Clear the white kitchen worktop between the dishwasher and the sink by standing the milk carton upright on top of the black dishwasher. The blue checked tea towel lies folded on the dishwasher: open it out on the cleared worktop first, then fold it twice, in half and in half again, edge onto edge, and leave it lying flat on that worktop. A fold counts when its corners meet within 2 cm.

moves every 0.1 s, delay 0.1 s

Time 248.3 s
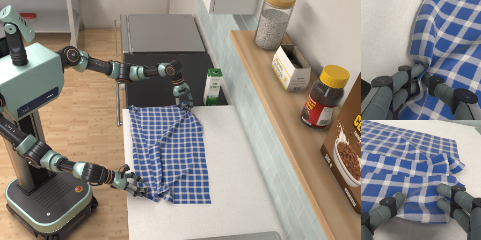C543 R489818481586549515527482405045t500468645i512530646m488530647e372810510 L539815608538588469416518448000t500508646i512496648m488497646e449797653

R508500502 L512499504
R506499501 L508499503
R504499500 L504499502
L502499501
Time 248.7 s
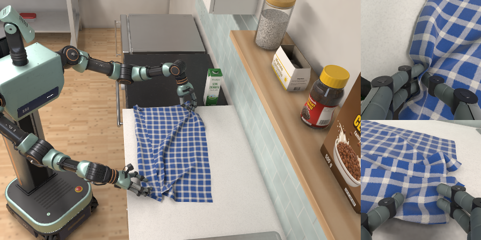C543 R493818482586549515527482405045t500468645i512530646m488530647e374807510 L544816610538587469416518448000t500508646i512496648m488497646e451796649

Rt500501501m500501500
hold
hold
hold
L501503502498500503500
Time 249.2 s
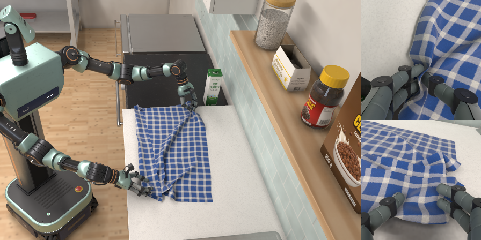C543 R493818482586549515527482405045t500468646i512530646m488531646e374807509 L544816610538587470416518448000t500508646i512496648m488497646e452796649

L503507503496500506500t500469479i500527483m500522486
L502505502t500484489i500511492m500507494
Rm500500501 L500502501t500517500i500479500m500481501
Lt500539501i500464501m500457501
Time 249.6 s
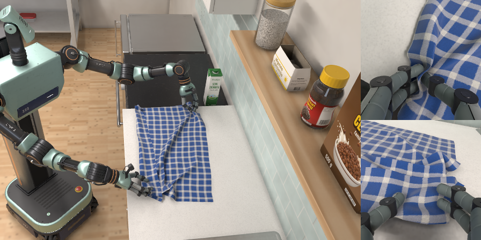C543 R493818482586549515527482405045t500468646i512530646m488531646e374807509 L545818611533588466415512448000t500508645i512495647m488495646e453794647

L499500500500500501500t500542502i500454500m500455502
Lt500533499i500468499m500459499
Lt500524498i500483498m500482498
Lt500518498m500495499
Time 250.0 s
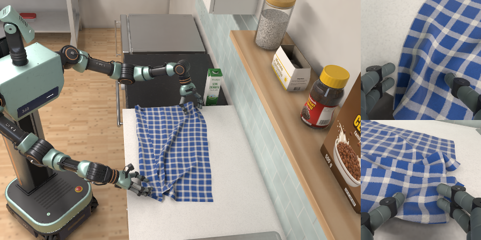C543 R493818482586549515527482405045t500468646i512530646m488530647e374807509 L546817611532588466415511448077t500546646i512453647m488450647e454793646

Lt500513498m500502500
Rm500500499
Rt500500499 Lt500504499
R499500500 L499501500t500501500
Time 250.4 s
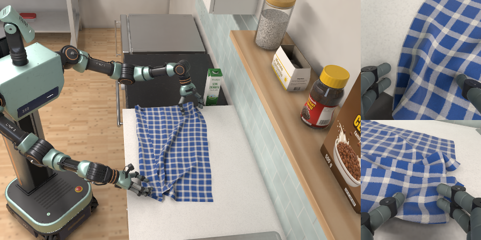C543 R493818482586549515527482405044t500468646i512530646m488530647e374807509 L546818611532588466415510448092t500559644i512450647m488449646e454793646

Rm500501500 L501501500500501501500t500499501
L502500500t500497501
L502500500499501501500t500495502
L502500500499501501500t500493502
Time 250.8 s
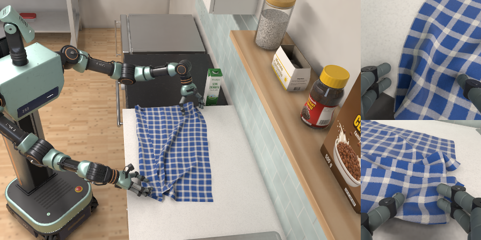C543 R493818482586549515527482405045t500468645i512530646m488531646e374807509 L547818611530589465415508449092t500559644i512450647m488450646e455792645

L502500500t500493501
L502499500500501500500t500492501
Rt500500501 L503500500500501500500t500492501
L503500500500501500500
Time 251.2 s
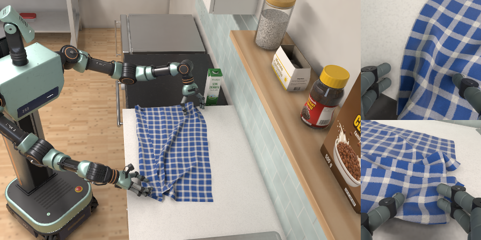C543 R493818482586549515527482405045t500468645i512530646m488531646e374807509 L548818611528589463414506450086t500553645i512450647m488450646e456790643

L503499500500501500500
L502499500500501500500t500496500
Rm500500501 L502499500500501500500
L502499500
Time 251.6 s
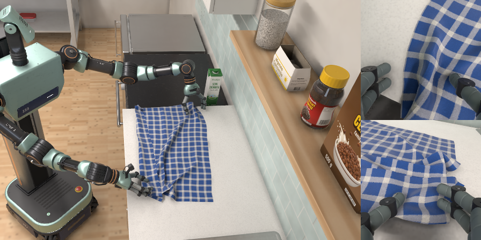C543 R493818482586549515527482405045t500469646i512530646m488531646e374807509 L549818611526589462413505451082t500549646i512450647m488450646e457787641

L502499499500501500500t500501500
L502499499t500503500
L502499500500501500500
L502499500500501501500
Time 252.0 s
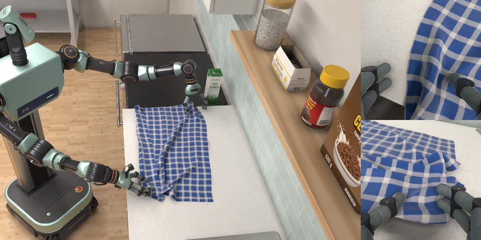C543 R493818482586549515527482405045t500468646i512530646m488531647e374807509 L551818611525589462412505453082t500549646i512450647m488450646e458785639

L502499500500501501500
L502500500500501500500m500499501
L502500500500501500500
Rt500500499 L502500500499501500500m500498501
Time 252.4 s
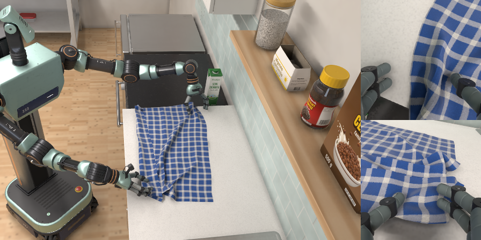C543 R493818482586549515527482405045t500468646i512530646m488531647e374807510 L553818611524589461411504454083t500551646i512450647m488451647e460781637

Rm500500499 L502500499499501500500
L502500499500501501500
L502500499500501501500m500498500
L502500499500501500500
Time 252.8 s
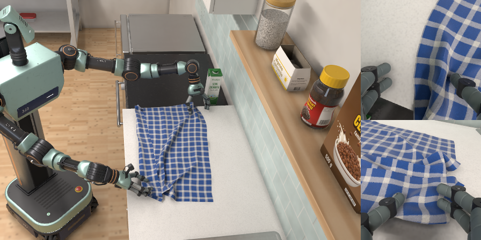C543 R493818482586549515527482405045t500469645i512530646m488531646e374807510 L554818611523589461411503455083t500551646i512450647m488451647e461777634

L501501500500501500500m500498500
Rt500500501
L498500499m500497500
L497496499
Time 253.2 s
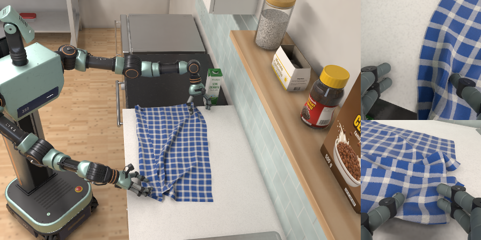C543 R493818482586549515527482405045t500468645i512530646m488531646e374807510 L555818611523589460410504456083t500551646i512450647m488451647e462771632

L497492499
Rm500500501 L497485500m500500499
L497480500m500501500
L497477500
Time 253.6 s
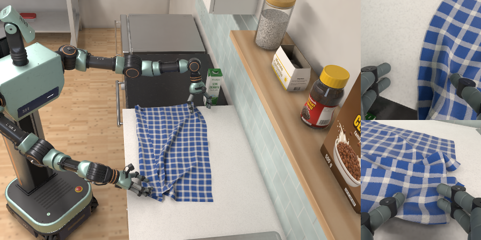C543 R493818482586549515527482405045t500469646i512530646m488531646e374807509 L556814611523589460410503456084t500551646i512450647m488449647e463770632

L497478500m500501500
Rm500499500 L497486499
L497494499
L497498500500501500500
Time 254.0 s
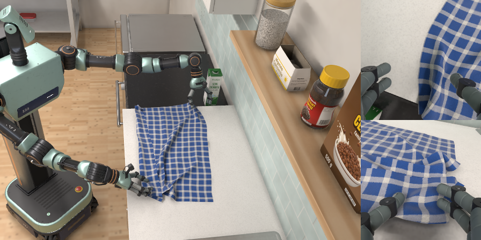C543 R493818482586549515527482405045t500468646i512530646m488530647e374807510 L555807611523589460410503456084t500551646i512450647m488450647e463766632

L497499500
Rt500499499 L497499499500500500500
hold
hold
